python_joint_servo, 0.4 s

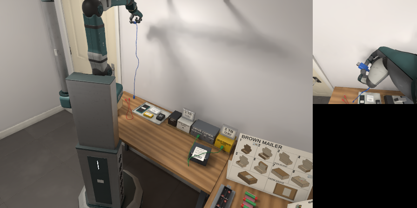R joints 15 -11 102 44 42, 541 -92 723, 34 33 -88, 68 -74 -1, 5, tips 18 33 107, 18 61 107, 6 46 63. Torso joints 868. Base. Camera -964 -425 1005, 84 7 -54, 12 -99 6
arm.servo_j([0.262, -0.190, 1.777, 0.769, 0.737])
arm.gripper.move(0.005)
arm.move_thumb(0.018, 0.033, 0.107)
arm.move_index(0.018, 0.061, 0.107)
arm.move_middle(0.006, 0.046, 0.063)
torso.move(0.868)
base.move(0.000, 0.000, 0.000)

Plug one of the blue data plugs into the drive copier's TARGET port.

arm.servo_j([0.262, -0.180, 1.771, 0.767, 0.737])
arm.gripper.move(0.000)
arm.move_thumb(0.017, 0.038, 0.104)
arm.move_index(0.019, 0.057, 0.105)
base.move(-0.076, 0.005, -0.140)
